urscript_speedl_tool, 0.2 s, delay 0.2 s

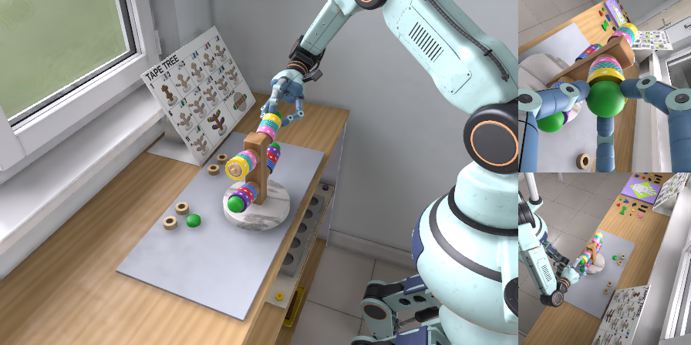R 35 495 824, -37 29 -88, -88 -42 23, 32, tips 0 -25 145, 23 12 145, -18 11 144. Base. Camera 708, 0 63 78, 100 1 0

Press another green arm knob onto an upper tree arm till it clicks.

speedl(in_tool([0.000, 0.000, 0.000, 0.00, 0.00, 0.00]), a=5)
rq_move(132)
set_thumb([0.000, 0.006, 0.001])
set_index([0.000, 0.001, 0.000])
set_middle([-0.014, 0.008, 0.002])
set_base([0.000, 0.000, 0.00])
